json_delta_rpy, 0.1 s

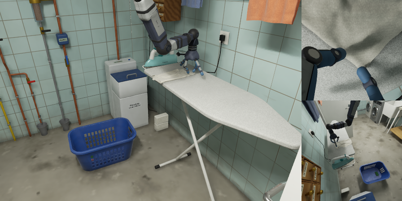R 420 25 913, 0 0 -100, 99 -13 0, 29, tips 0 -23 147, 114 0 129, 0 23 147, -115 0 129. Base. Camera -684 -971 1466, 53 71 -47, 79 -61 -2

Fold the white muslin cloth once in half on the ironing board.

{"arm": {"position": {"x": -16.1, "y": 1.4, "z": 4.8}}}
